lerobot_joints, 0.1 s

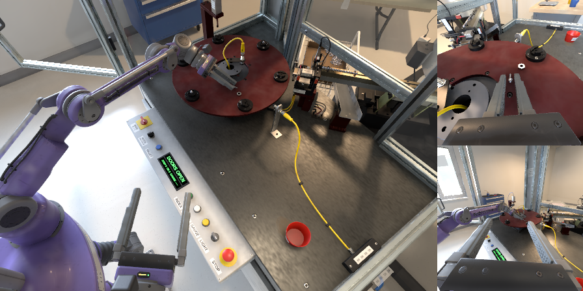R joints 39 -24 99 90 93 92, 337 -158 430, 59 80 -7, 79 -59 -14, 80. L joints 18 63 90 63 74 92, 767 232 163, 47 -73 -50, -84 -55 0, 18. Torso joints 297. Camera 353 -355 849, 26 47 -84, 83 -55 -4
{"right_j1.pos": 39.4, "right_j2.pos": -24.0, "right_j3.pos": 99.1, "right_j4.pos": 90.2, "right_j5.pos": 92.9, "right_j6.pos": 92.3, "right_grip.pos": 100, "left_j1.pos": 18.4, "left_j2.pos": 63.0, "left_j3.pos": 89.7, "left_j4.pos": 62.9, "left_j5.pos": 74.1, "left_j6.pos": 91.5, "left_grip.pos": 23, "t1.pos": 297.1}

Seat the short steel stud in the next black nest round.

{"right_j1.pos": 39.4, "right_j2.pos": -24.0, "right_j3.pos": 99.1, "right_j4.pos": 90.2, "right_j5.pos": 92.9, "right_j6.pos": 92.3, "right_grip.pos": 100, "left_j1.pos": 18.4, "left_j2.pos": 62.9, "left_j3.pos": 89.8, "left_j4.pos": 62.9, "left_j5.pos": 74.0, "left_j6.pos": 91.5, "left_grip.pos": 1, "t1.pos": 297.1}
